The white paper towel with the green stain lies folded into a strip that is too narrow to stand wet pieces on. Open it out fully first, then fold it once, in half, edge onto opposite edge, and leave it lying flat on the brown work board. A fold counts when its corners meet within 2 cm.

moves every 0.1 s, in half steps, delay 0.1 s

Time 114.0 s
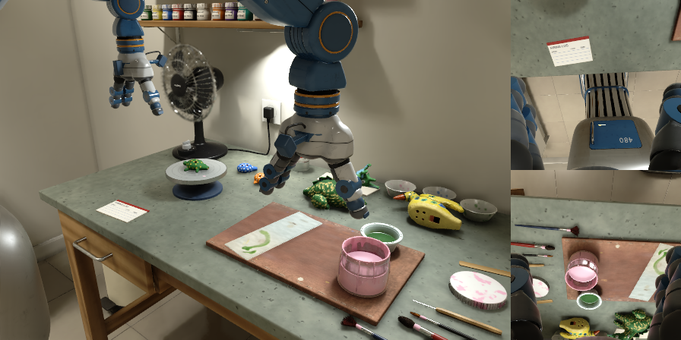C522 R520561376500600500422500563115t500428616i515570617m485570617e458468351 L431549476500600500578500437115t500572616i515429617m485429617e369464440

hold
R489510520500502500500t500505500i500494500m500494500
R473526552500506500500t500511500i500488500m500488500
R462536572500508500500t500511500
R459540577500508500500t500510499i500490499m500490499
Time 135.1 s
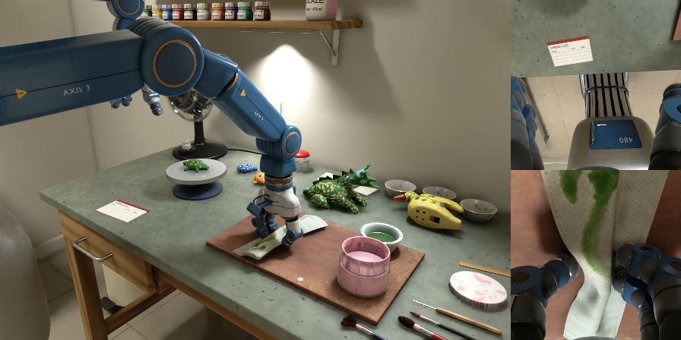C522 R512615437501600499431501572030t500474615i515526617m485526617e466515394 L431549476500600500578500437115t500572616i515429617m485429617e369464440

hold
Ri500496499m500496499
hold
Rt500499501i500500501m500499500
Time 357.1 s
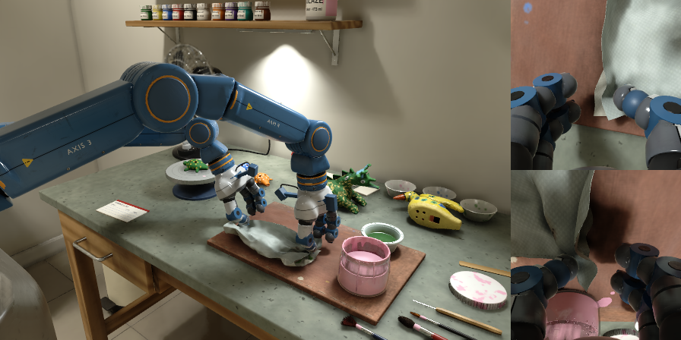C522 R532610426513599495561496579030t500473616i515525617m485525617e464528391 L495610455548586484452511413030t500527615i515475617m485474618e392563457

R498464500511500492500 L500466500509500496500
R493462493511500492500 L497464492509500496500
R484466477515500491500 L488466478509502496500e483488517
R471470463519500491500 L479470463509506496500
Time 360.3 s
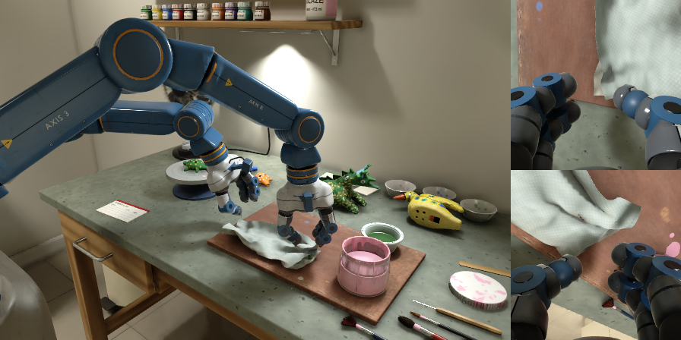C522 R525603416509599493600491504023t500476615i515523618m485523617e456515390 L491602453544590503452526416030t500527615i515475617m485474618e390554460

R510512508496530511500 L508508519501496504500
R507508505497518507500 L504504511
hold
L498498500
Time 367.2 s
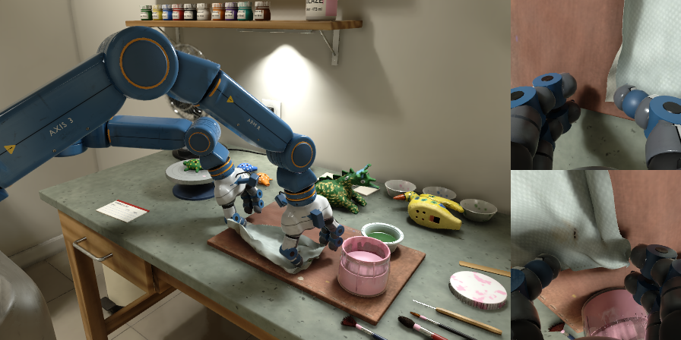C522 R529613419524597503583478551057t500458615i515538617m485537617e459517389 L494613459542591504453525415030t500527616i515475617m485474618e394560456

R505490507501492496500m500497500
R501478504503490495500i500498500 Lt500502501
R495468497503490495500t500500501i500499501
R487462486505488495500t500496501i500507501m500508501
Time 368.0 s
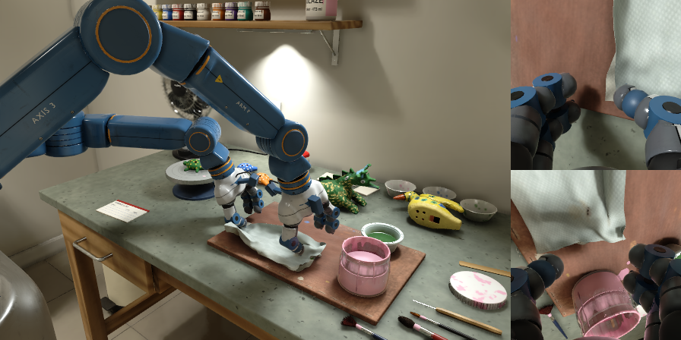C522 R526602416530595513572469562056t500459616i515538617m485538617e455505379 L494613459542591504453525415030t500527616i515475617m485474618e394560456

R477466472507486495500
R487482482
R497496494502498500500
hold
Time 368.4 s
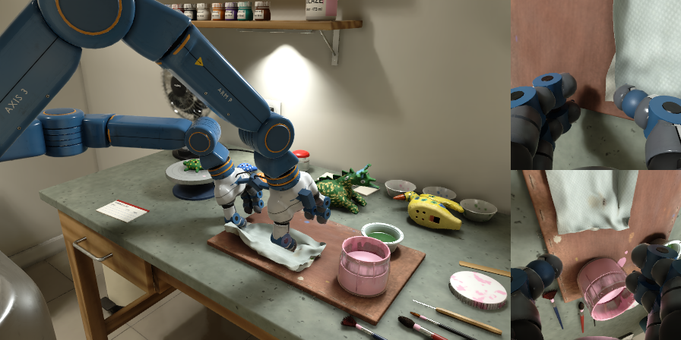C522 R522595410532592521564462567058t500459616i515540617m485540617e452497369 L494613459542591504453525415030t500527616i515475617m485474618e394560456

hold
hold
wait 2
R502500498
hold
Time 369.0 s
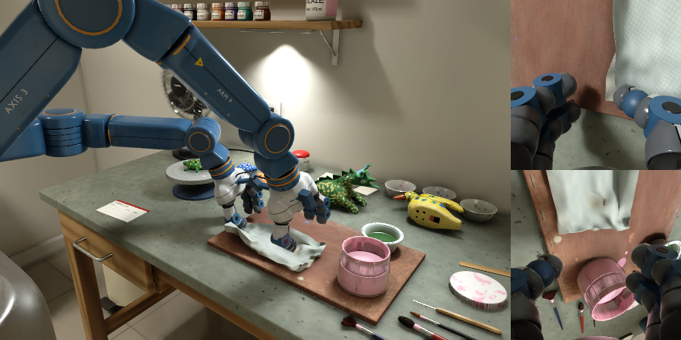C522 R522595410532592521564462567058t500459616i515540617m485540617e452497369 L494613459542591504453525415030t500527616i515475617m485474618e394560456

hold
R502502502498502502500 Lt500502500
R509510506495512507500
R515518514490522514500
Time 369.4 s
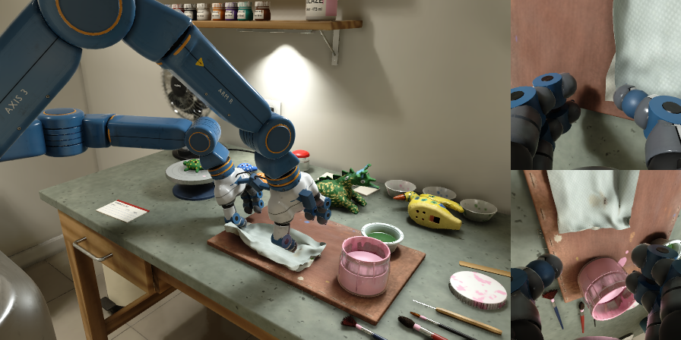C522 R522596410532593521565463567058t500459616i515540617m485540617e452497369 L494613459542591504453525415030t500527616i515475617m485474618e394560456

R517522517489526516500
R519522517489526516500
R519522515489526516500 Lt500501501
R519522515489526516500
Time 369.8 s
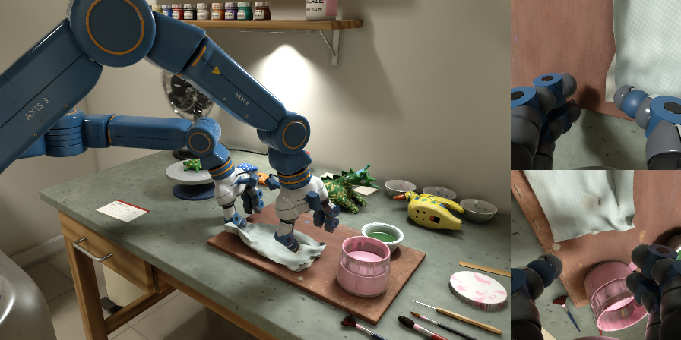C522 R526600414524597508579476556058t500459616i515540617m485540617e455505379 L494613459542591504453525415030t500527615i515475617m485474618e394560456

R517522517489526518500
R517522515487528519500
R517522513489528516500 Lt500501501
R515522514490524514500
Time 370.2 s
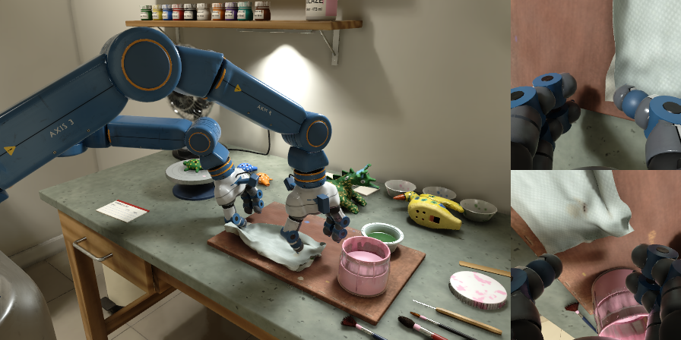C522 R530605417510599496592492539058t500459616i515540617m485540617e461519388 L494613459542591504453525415030t500527616i515475617m485474618e394560456

R510522508494514509500
R505524505498504502500
R503522504502500498500
R502522500501500496500
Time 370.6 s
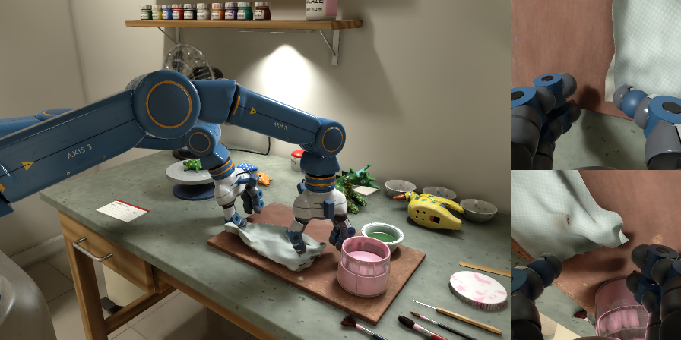C522 R532610419502599490596500529058t500459616i515540617m485540617e465532391 L494613459542591504453525415030t500527616i515475617m485474618e394560456

R500522498 Lt500502501
R500520500t500502500i500498500m500497500
R498512500m500498500
R496504499500502500500m500498500
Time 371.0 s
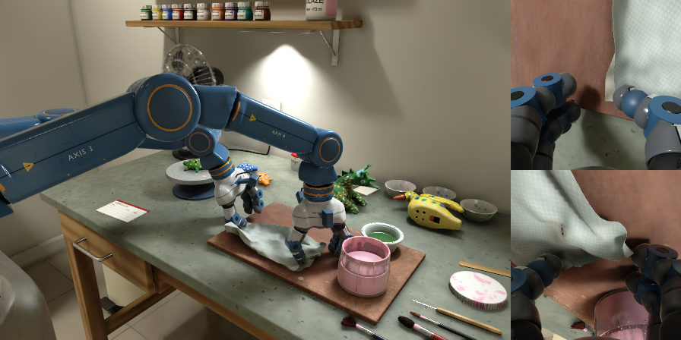C522 R532614419504599490596499529058t500459616i515540617m485540617e465533391 L494613459542591504453525415030t500527616i515475617m485474618e394560456

R495502497t500501500i500499500
R496502499t500504500i500497500m500497500
R496502499500502498500t500506499i500495499m500495499
R493502497501502496500m500495499
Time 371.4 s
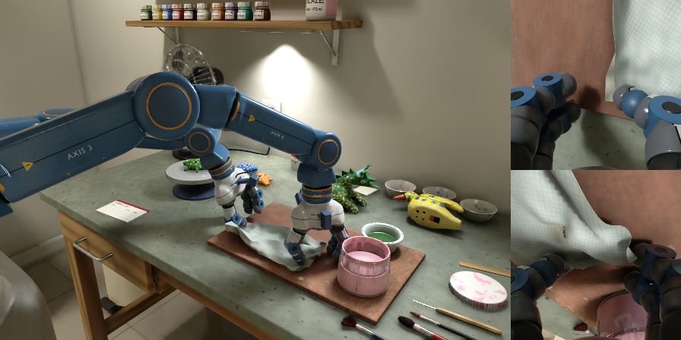C522 R531615419504599490596499528054t500461616i515538617m485538617e465532391 L494613459542591504453525415030t500527616i515475617m485474618e394560456

R493500497504500489500t500507499i500493499m500493499
R496498499505500483500t500505499i500496499m500495499
R496498499505502483500t500506499i500494499m500494499
R496498499503502485500t500506498m500495499
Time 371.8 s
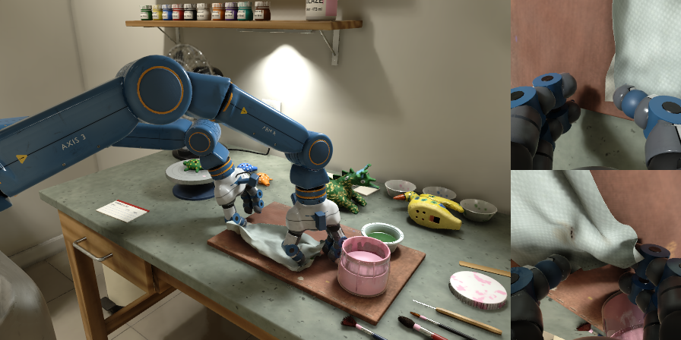C522 R529614418511599493596491527043t500467615i515532616m485532617e461526392 L494613459542591504453525415030t500527616i515475617m485474618e394560456

R496498499502502487500t500505499i500495500
R497498496502504489500t500504500m500496500
R495500497503504493500t500503500i500497500
R494500499501504496500t500503500i500496500m500497500
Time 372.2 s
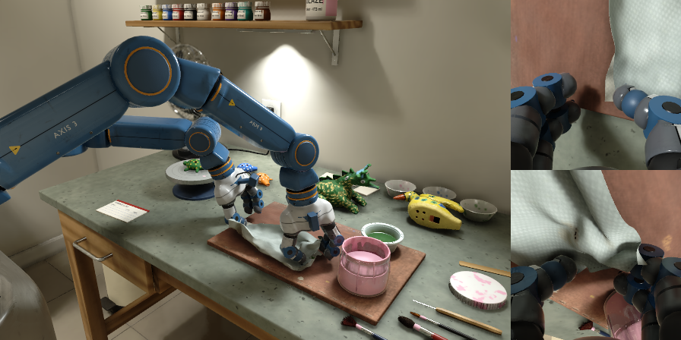C522 R529614418520598494595481524033t500472614i515528616m485527616e458520393 L494613459542591504453525415030t500527616i515475617m485474618e394560456

R496500499500504498500t500503499m500497499
R498500498500504500500t500503499i500496499m500496499
R498502498497502509500
R498504498495500517500t500502500
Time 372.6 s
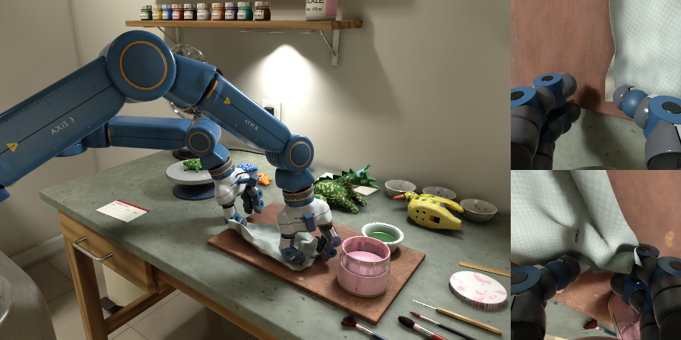C522 R528614417522597494596480521026t500475613i515524616m485524615e457519393 L494613459542591504453525415030t500527616i515475617m485474618e394560456

R502504500496500521500t500502500i500498500m500498500
R502504502496500523500
R502504500495500519500t500502500i500498500m500498500
R500504500497500515500t500502500 Lt500503501
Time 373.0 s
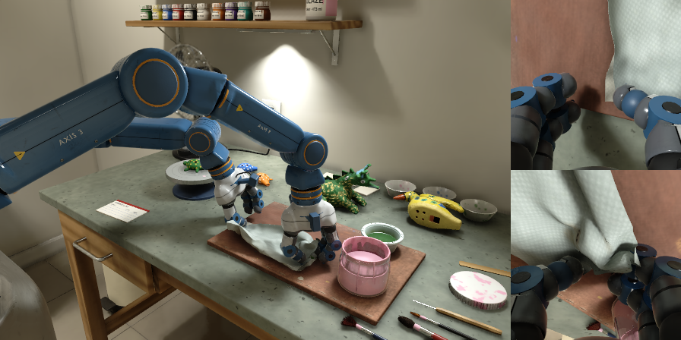C522 R528615417508599491598495521022t500478613i515522615m485522615e461526392 L494613459542591504453525415030t500527616i515475617m485474618e394560456

R500502500i500498500m500498500
Rt500502500
Ri500498500m500498500
Rt500502500i500498500
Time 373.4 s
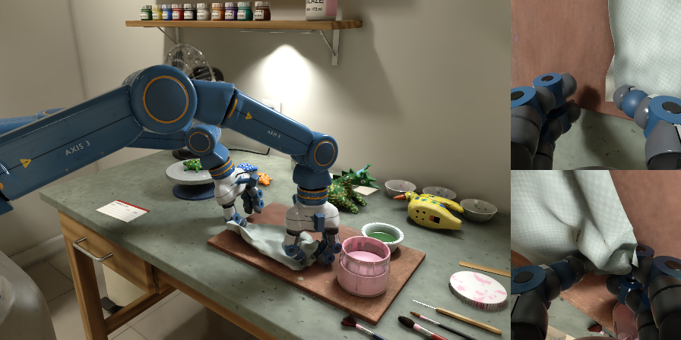C522 R528615417501599490598501522017t500480613i515520615m485520615e464530392 L494613459542591504453525415030t500527616i515475617m485474618e394560456

Rm500498500
Rt500502500i500498500
Ri500498500m500498500
Rt500502500i500498500
Rm500498500 Lt500502500
R500502500500496500500t500500501m500499500
R498504498500492500500t500497501i500502501m500502501
R497504496500490500500t500492503i500507502m500507502 Lt500502501
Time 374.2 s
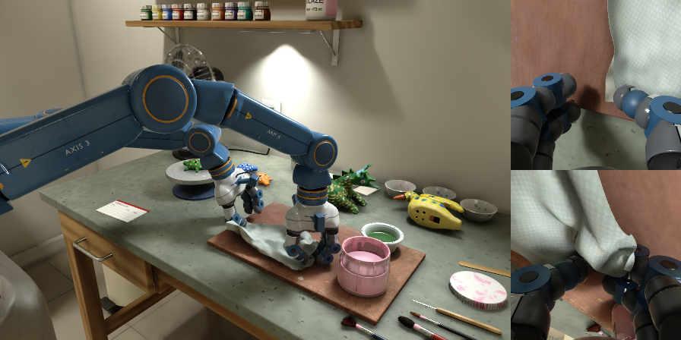C522 R528615417502599490597501523012t500482613i515518615m485517615e464530392 L494613459542591504453525415030t500527615i515475617m485474618e394560456

R495502497500490502500t500494502i500505502m500505502
R495502497498488502500t500491502i500510502m500508502
R497504494498488500500t500495501i500506502m500503501
R497504494500490500500t500490501i500512502m500507501
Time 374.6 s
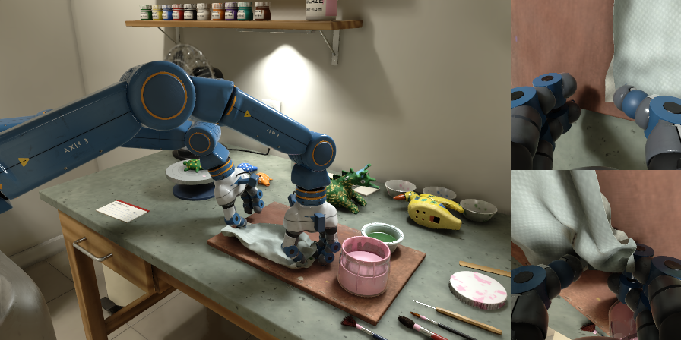C522 R527615417502599490595501531024t500476615i515522616m485523617e463529391 L494613459542591504453525415030t500527616i515475617m485474618e394560456

R499504494500490500500t500490501i500512502m500505500
R499504496i500512502
Rt500493501i500511502
Rt500495500
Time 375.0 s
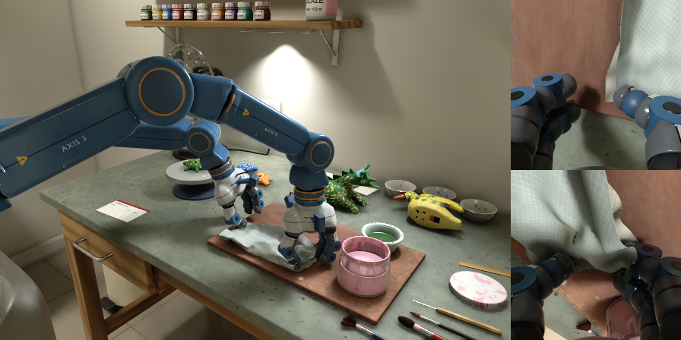C522 R527615416503599490593501537037t500468616i515528616m485528617e463527390 L494613459542591504453525415030t500527616i515475617m485474618e394560456

hold
Rt500503499i500501501m500498499
Rt500508499i500497500m500495499
Rt500511497i500495499m500493498
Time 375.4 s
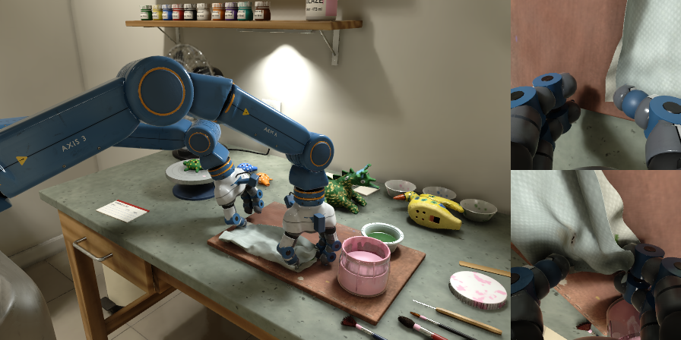C522 R526615416503599490593501537039t500466616i515529616m485528617e463527390 L494613459542591504453525415030t500527616i515475617m485474618e394561456

hold
R500504498
Rt500501500i500498500m500499500 Lt500502502
R498502498501498496500t500499501
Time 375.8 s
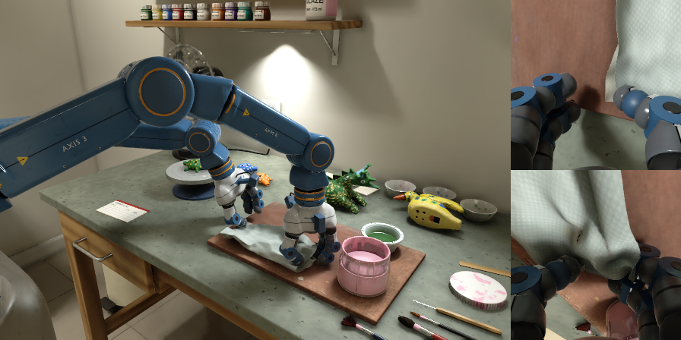C522 R527615416503599490593501536026t500475613i515525616m485522616e463527390 L494613459542591504453525415030t500527616i515475617m485474618e394560456

R496498499506498487500t500496502i500502501m500504501
R496496499509498480500t500492502i500507501m500509501
R498494500508498478500t500491502i500508501m500511501
R500492500508498478500t500491502
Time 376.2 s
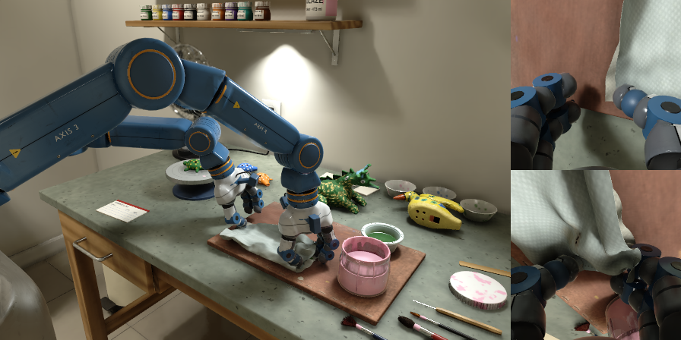C522 R526614416514599495592489538032t500472614i515528616m485526617e460521390 L494613459542591504453525415030t500527617i515475617m485474618e394560456

R500492502508498476500t500488502i500506501m500508501 Lt500503500
R502492502510496476500t500489501
R500492500512496475500t500488500i500505500m500505500
R500494498511498474500t500489500i500505500m500504500
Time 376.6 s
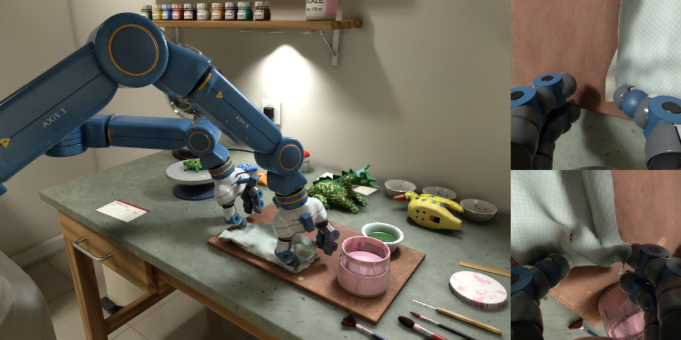C522 R526612417531595503587470538048t500464616i515534617m485535617e455513390 L494613459542591504453525415030t500527616i515475617m485474618e394560456

R498494498511500474500t500490500
R496496499509500480500m500502500
R498500498
Rt500494501m500501500 Lt500502501
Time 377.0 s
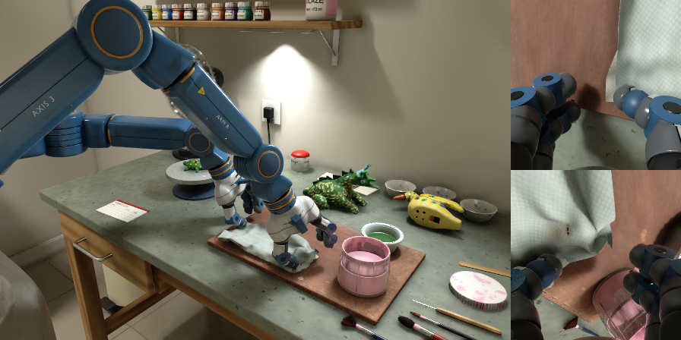C522 R526610416546588510581453536057t500458615i515538617m485538617e450508390 L494613459542591504453525415030t500527616i515475617m485474618e394560456

hold
Rt500495501
R500504498500500500500t500496501
R498504498500500498500t500500501
R495506497501502496500t500502500i500498500m500498500
R493506495501504494500t500505499i500496499m500496499
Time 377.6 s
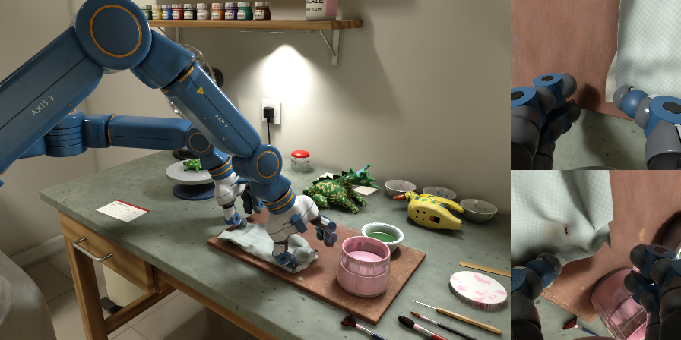C522 R526610416547588510580453536057t500458616i515538617m485538617e449508391 L494613459542591504453525415030t500527616i515475617m485474618e394560456

R493506497503506493500t500507499i500493499m500493499
R495504497503506493500t500505499
R495502497504506491500t500506499i500494499m500493499
R495502497504504489500t500502501i500498501m500498501
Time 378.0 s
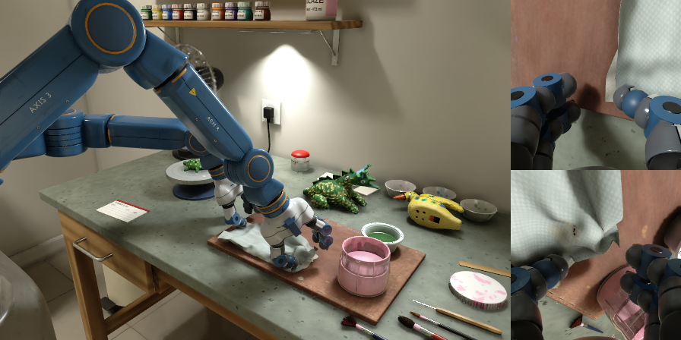C522 R524611416551585510579448532046t500465615i515534617m485533617e447507394 L494613459542591504453525415030t500527616i515475617m485474618e394560456

R493502497503504491500t500503501i500497501m500497501
R495502497503506491500t500502501i500497501m500497501
R495504497503506493500t500503501i500496500m500496500
R497504496500504498500t500503501i500495500m500495500
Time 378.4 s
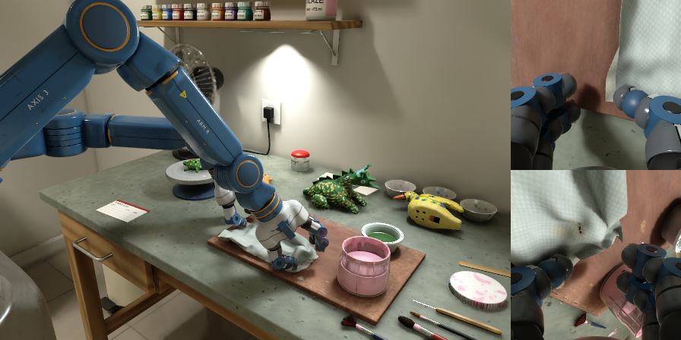C522 R523611415558581510577442528039t500469615i515530617m485530617e443508397 L494613459542591504453525415030t500527616i515475617m485474618e394560456

R498506498497504505500t500503501i500495500m500495500
R498506498496504511500t500504500i500495500m500495500
R500508498495504517500t500504500i500495500m500495500
R502508500492502524500t500504501i500495500m500495500
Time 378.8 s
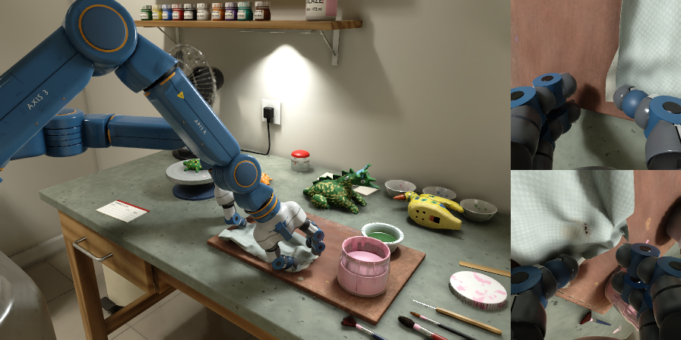C522 R522612414556583507579445526029t500474615i515526617m485525617e443509398 L494613459542591504453525415030t500527616i515475617m485474618e394560456

R502508500491500528500t500503501i500495500m500496500
R502508502490500532500t500501500i500498499m500498499
R504506501490498534500t500504498i500495498m500495498
R506506501490496532500t500502499i500497499
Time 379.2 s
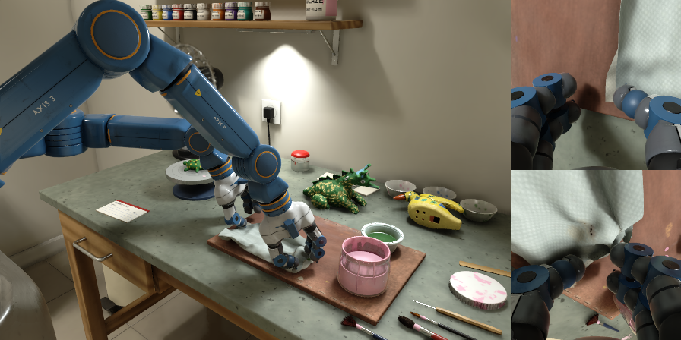C522 R522613414537593501589464528019t500479615i515521617m485521617e449510394 L494613459542591504453525415030t500527616i515475617m485474618e394560456

R509504503491496528500t500499500i500499500m500499500
R507504505492496524500t500494502i500505501m500506501
R507502505495494517500t500492502i500507501m500508501
R505502503498496511500
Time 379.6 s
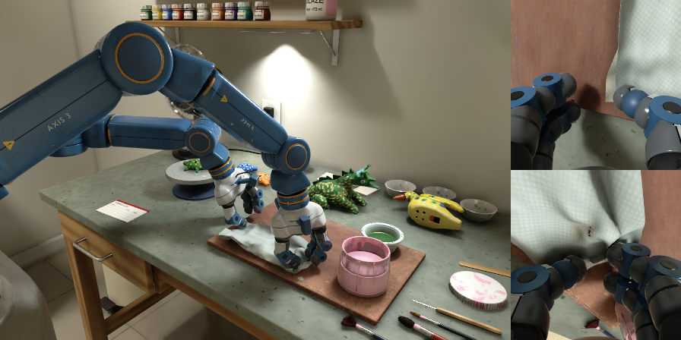C522 R524614415517598494594486532017t500480615i515519617m485519616e457517391 L494613459542591504453525415030t500527616i515475617m485474618e394560456

R502502502497498509500t500494501
R500504500496498513500t500494501
R500502500493498518500t500494501i500502500
R502500498493498516500t500493501i500503500m500503500
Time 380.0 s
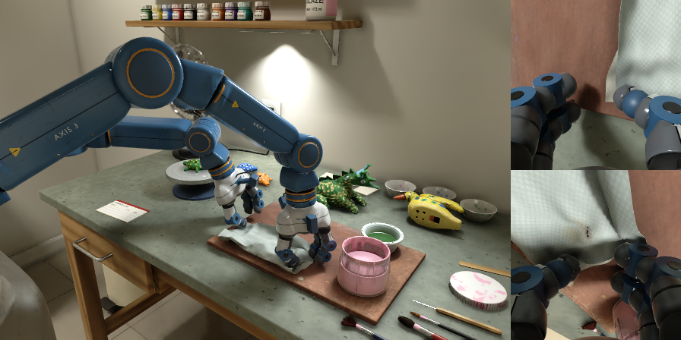C522 R524615416508599492593495535028t500474615i515525617m485525617e460522391 L494613459542591504453525415030t500527616i515475617m485474618e394560456

R500498498496494511500i500503500
R499500496499490506500t500497500i500506500m500504500 Lt500502502
R499500496500490500500
R497500494500490498500t500498499i500507500m500505500
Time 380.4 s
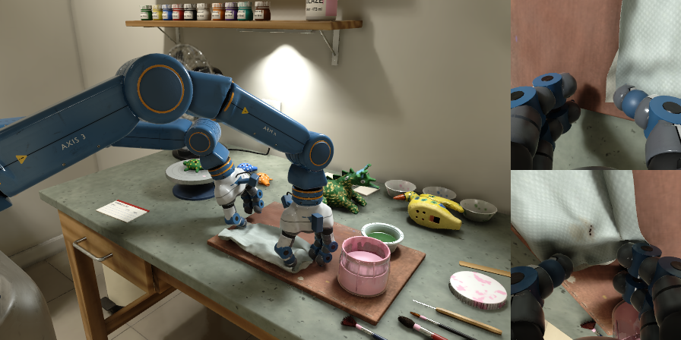C522 R524614415499599489592505539037t500468616i515528617m485528617e463526390 L494613459542591504453525415030t500527616i515475617m485474618e394560456

R497500496500490498500i500507500 Lt500502501
R497502496502490498500t500496500i500508500m500505500
R499502496502492498500t500497500
R499502496501492496500t500496500i499508501m500504500 Lt500503500
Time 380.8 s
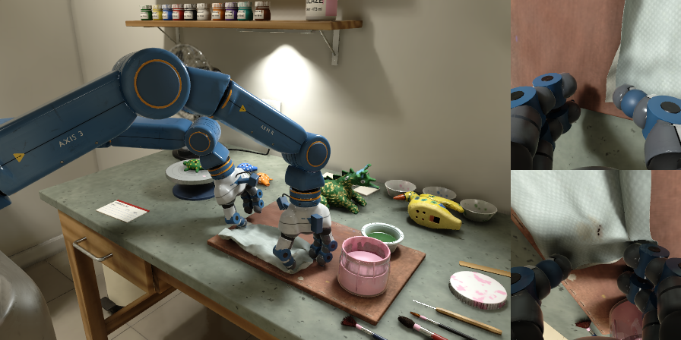C522 R524614414502599490589503546044t500466616i515533617m485532617e462524390 L494613459542591504453525415030t500527617i515475617m485474618e394560456

R499502496503494493500
R497502496503496493500
R500504498505498493500
Ri500503501
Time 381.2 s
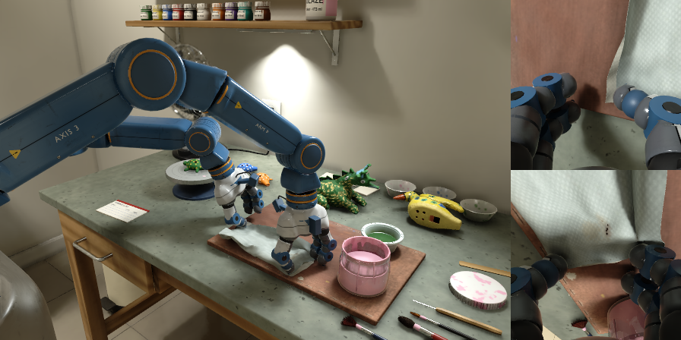C522 R523615413506599492586499550051t500463616i515538617m485536617e461520389 L494613459542591504453525415030t500527616i515475617m485474618e394560456

R500504500502500498500
Rt500503500i501497500m500498500
Rt500506499i501493499m500495499
Rt500508499i500492499m500494499
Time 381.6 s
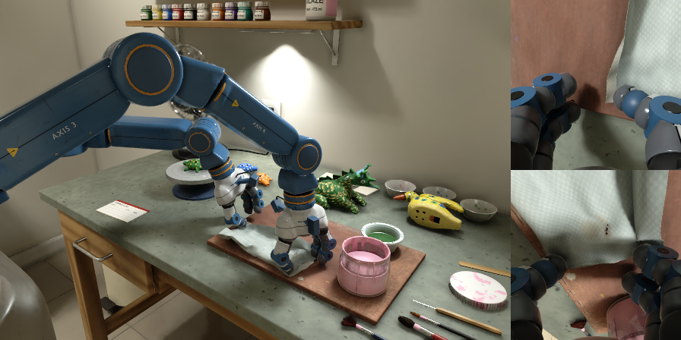C522 R523615413509599493586496551053t500463615i515541618m485536617e460519388 L494613459542591504453525415030t500527616i515475617m485474618e394560456

Ri500493499m500494499
hold
hold
Rt500501500m500499500
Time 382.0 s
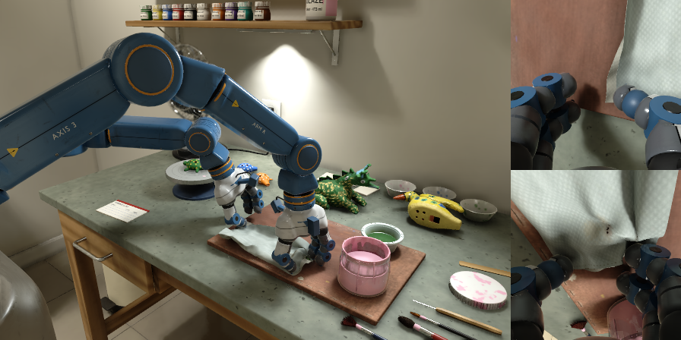C522 R523615413509599493586496551040t500469615i515533617m485530616e460519388 L494613459542591504453525415030t500527616i515475617m485474618e394560456

R502502500 Lt500504501i500498500m500498500
R502494500t500499501i500501500m500501501e493496507 L500496500t500511501i500492500m500493500
R502484500t500495501i500502500m500505501e491490504 L500486500t500517500i500489500m500489500
R498476500t500493501i500504500m500507501 L499476496t500517500i500490500
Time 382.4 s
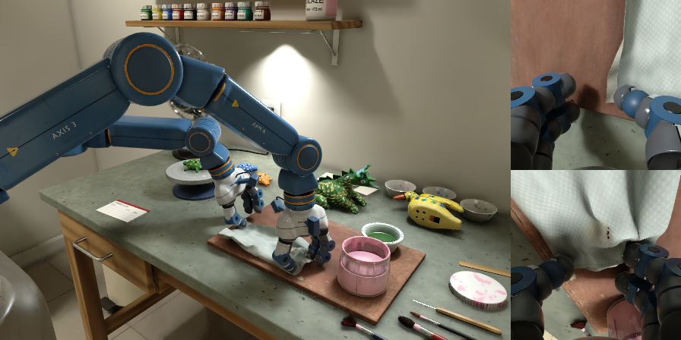C522 R523614413509599493586496551039t500469615i515532617m485529616e460519389 L494613459542591504453525415034t500529616i515473617m485473618e394560456

R496470499t500493501m500507501 L497472492t500507500
R493468497505492493500 L493470483502502500500t500499500
R491468494512482488500m500503500 L489470475500506500500
R486466490516478485500 L486468466498506498500
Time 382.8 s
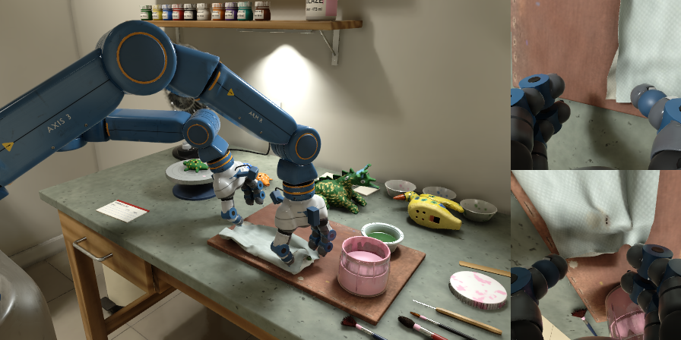C522 R523609413511599495585493553050t500463616i515536617m485536618e457514387 L493607457542591505453526416056t500542616i515464617m485464618e393557457

R484464491515476483500 L485466460500506498500
R484464493515476483500 L485468460500506498500
R484464493516476485500 L483468460498506498500e486490513
R484464491516478485500 L484468458498506498500
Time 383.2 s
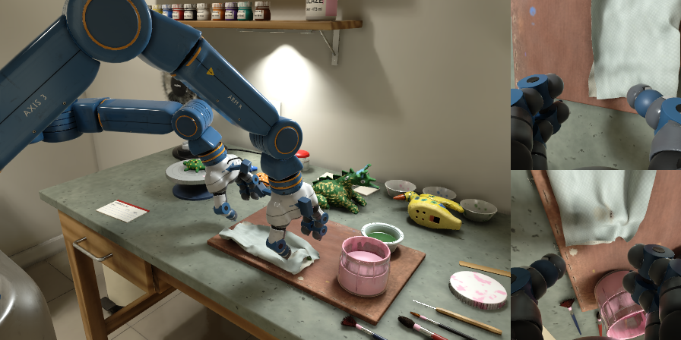C522 R520601411523597510572477565052t500462616i515536617m485537617e453501378 L490600449543590502449526418053t500539616i515463617m485463618e390552460

R484466491516478485500 L485470460500506498500
R491478494510484490500 L489480474
R497490496503494495500 L496492491498502500500
L500498500498502500500
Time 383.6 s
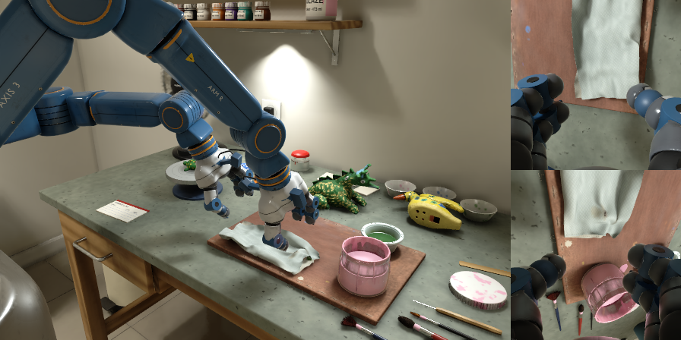C522 R517594409530592523559463572052t500462616i515536617m485537617e450494366 L487594441545590500447527420053t500539616i515463617m485463618e388550462

L500500502
hold
hold
hold
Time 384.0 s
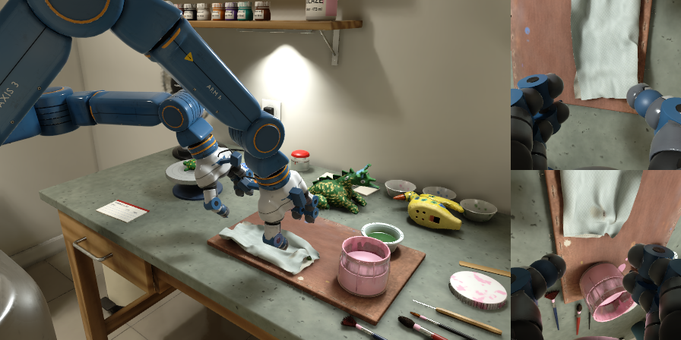C522 R517594410530592524558462572052t500462616i515536617m485537617e450494366 L487594441544590499446526420053t500539616i515463617m485463618e388550462

hold
R498498498
hold
hold
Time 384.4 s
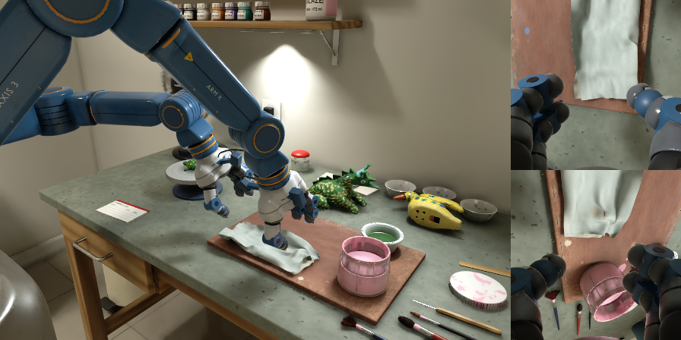C522 R517594409530592523558463572052t500462616i515536617m485537617e450494366 L487594441544590499446526420053t500539616i515463617m485463618e388550462

R501508504498502502500t500502500i500499501m500498500 L498508498t500498500i500502500m500502500
R501518506497504507500t500508500i500494501m500493500 L495516497502502498500t500492500i500507500m500508500
R499522508495504507500t500512500i500489500m500488500 L495520497504504497500t500487500i500512500m500513500
R499520506495504507500t500512500i500488500m500488500 L495520497t500487500i500512500m500513500
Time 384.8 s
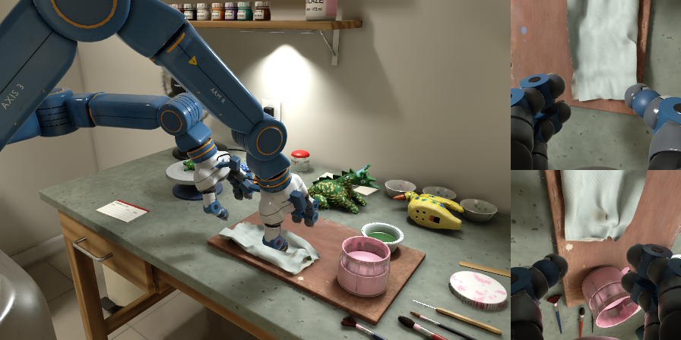C522 R517597410528594521561466572046t500465616i515534618m485534617e451495368 L486597441545589499445527421047t500536616i515466618m485466618e388551462

R499520506495504507500t500511500i500487500m500488500 L495520495502502500500t500488500i500512500m500512500
R501520506495506507500t500503499i500498499m500498499 L495520495502504498500t500496499i500503499m500503499
R501520506495506507500t500505498i500496498m500496498 L497520496502504498500t500497499i500502499m500503499
R499520506495504507500t500503500i500496500m500496500 L496518499502502500500t500498499i500501499m500502499
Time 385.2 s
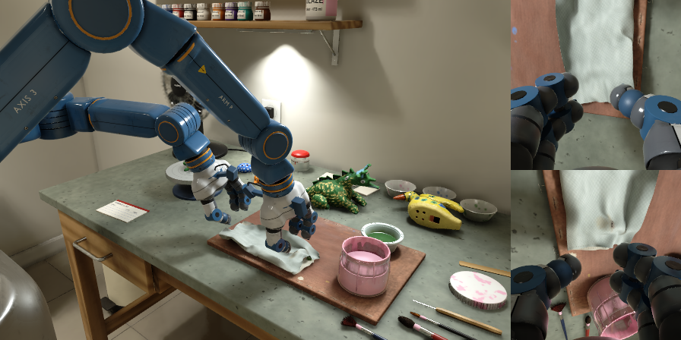C522 R517601412524596517565472571026t500475616i515524617m485524617e453499373 L486601440546589499444529422025t500524616i515476617m485477618e387552463

R501520506497504507500t500503500i500497500m500497500 L495518497502502500500t500495498i500504499m500504499
R501520506497504507500t500504498i500496499m500496499 L495520497504502497500t500498500i500501500m500502500e495516505
R499520506495504507500t500501500i500498500m500499500 L495520497504504497500t500499500
R499520506495504507500t500501500i500499500m500499500 L495520497t500497499i500502499m500502499
